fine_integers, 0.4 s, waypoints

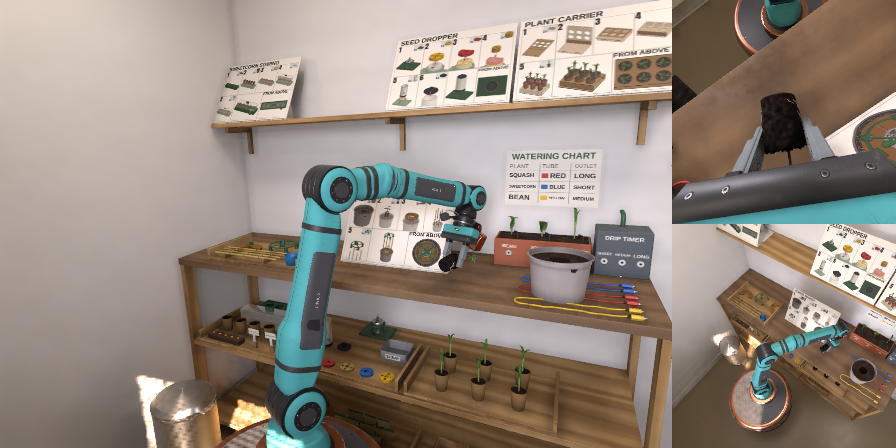R 568 -308 61, -39 17 -91, 39 92 0, 48. Base. Camera -769 -604 501, 86 46 -22, 47 -88 -5
56790,-30810,6135,-5439,-26566,-1258,4780,0,0,0

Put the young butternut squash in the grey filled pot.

56385,-31590,6845,-5315,-27468,-1082,4094,4,25,1
